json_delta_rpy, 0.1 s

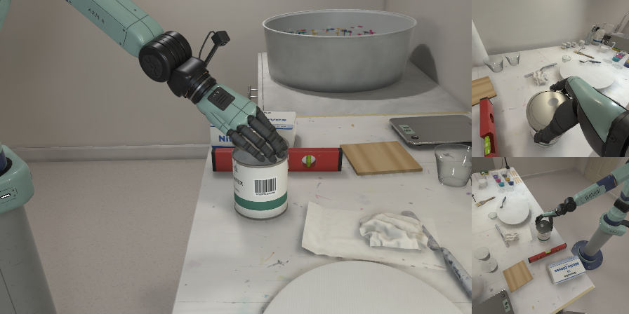R 577 397 906, 13 49 -86, 99 -10 9, 96, tips 15 -14 122, 21 100 126, 4 108 125, -12 104 122, -28 101 104. Camera 1124 -149 1260, -67 59 -45, 67 74 -4

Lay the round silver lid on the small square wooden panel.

{"arm": {"position": {"x": 0.3, "y": 4.8, "z": 5.0}, "grip": 0.92}}
